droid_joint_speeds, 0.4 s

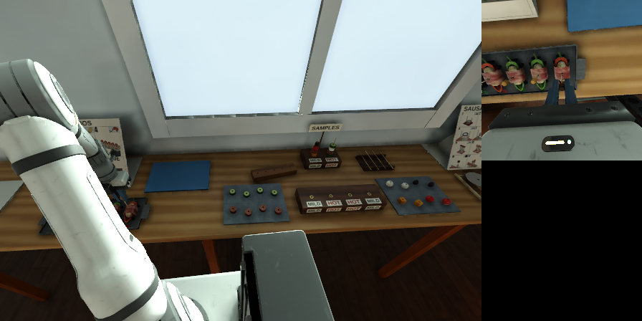R joints 60 32 112 0 36 32, 305 -429 927, 0 0 -100, -100 3 0, 11. Torso joints 539. Base. Head -96 45. Camera -85 69 1573, -7 -70 -71, -99 10 0

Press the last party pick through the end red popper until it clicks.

[0.01, 0.03, 0.02, 0.00, -0.04, -0.01, 1.00, 0.000, 0.000, 0.000, 0.000, 0.00, 0.00]
